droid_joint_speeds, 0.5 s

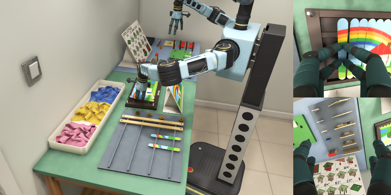R joints 91 48 -66 91 -89 115 134, 496 -252 321, 0 0 -100, 0 100 0, 112, tips 19 -66 131, 19 66 131, -19 66 131, -19 -66 131. L joints 83 59 -105 103 -101 59 -24, 490 249 45, 16 -12 -98, 33 -93 17, 1, tips 19 9 129, 19 -8 129, -19 -8 129, -19 9 130. Torso joints 709. Base. Camera -69 1231 798, 39 -74 -56, -88 -48 2

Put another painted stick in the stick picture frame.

[0.00, 0.00, 0.00, -0.01, 0.00, 0.00, 0.00, 0.00, 0.000, 0.000, 0.000, 0.000, 0.000, 0.000, 0.000, 0.000, 0.000, 0.000, 0.000, 0.000, -0.02, 0.00, 0.02, -0.06, 0.11, -0.02, -0.10, 0.86, 0.000, 0.023, 0.009, 0.000, -0.034, 0.014, 0.000, -0.034, 0.014, 0.000, 0.034, 0.014, 0.000, 0.000, 0.000, 0.000]
